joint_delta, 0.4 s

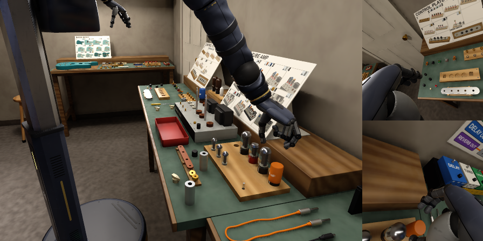R joints 2 87 -56 76 33 -27 108, 315 -722 140, 0 1 -100, 42 -91 0, 47, tips 15 16 124, 24 78 125, 6 78 125, -10 41 66, -21 39 60. L joints 32 73 -17 129 63 -84 43, 459 330 454, 0 0 -100, -100 0 0, 96, tips 15 12 123, 21 -106 124, 4 -106 125, -13 -107 122, -28 -104 102. Torso joints 931. Base. Camera -291 -955 450, 64 66 -38, 72 -69 0

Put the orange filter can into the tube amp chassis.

R502439499394528524465501t500501500i500500500m500500500r500500500l500500500 L498502501499501502499500 B500500500
